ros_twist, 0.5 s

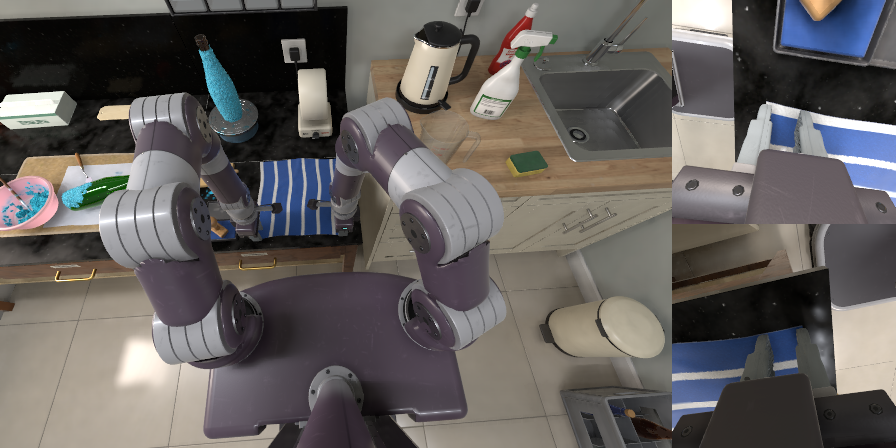R 364 -50 13, 1 0 -100, -100 3 -1, 26. L 365 221 13, 0 0 -100, 100 -4 0, 26. Camera 1 -4 818, 43 -3 -90, -7 -100 0

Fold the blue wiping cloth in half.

right_twist: {linear: {x: 0.000, y: -0.001, z: 0.002}, angular: {x: -0.01, y: -0.01, z: -0.01}}
right_gripper: {position: 0.019}
left_twist: {linear: {x: 0.000, y: -0.001, z: 0.000}, angular: {x: 0.00, y: 0.00, z: 0.00}}
left_gripper: {position: 0.021}
